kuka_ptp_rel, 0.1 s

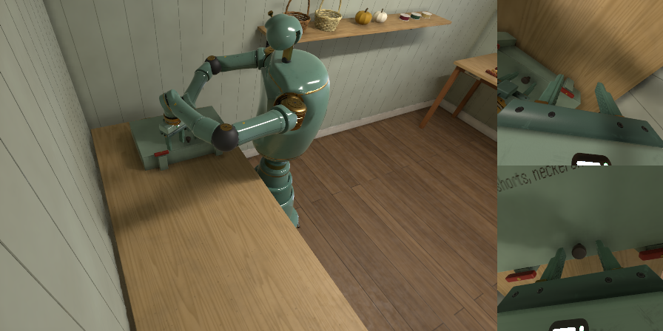R joints 84 9 -98 78 108 -93 -14, 476 -2 120, 1 0 -100, -92 -40 -1, 57. L joints 100 40 -94 92 128 -107 47, 509 205 262, 0 0 -100, 64 77 0, 60. Torso joints 378. Base. Camera 349 1172 1103, -12 -70 -70, -99 7 10

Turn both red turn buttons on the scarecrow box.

R: PTP_REL {A1 1.53, A2 1.18, A3 -0.03, A4 3.49, A5 1.26, A6 -0.88, A7 2.44}
R: GRIP(63.4)
L: PTP_REL {A1 -2.29, A2 -3.44, A3 0.99, A4 -4.81, A5 -1.92, A6 0.30, A7 -6.30}
L: GRIP(70.3)
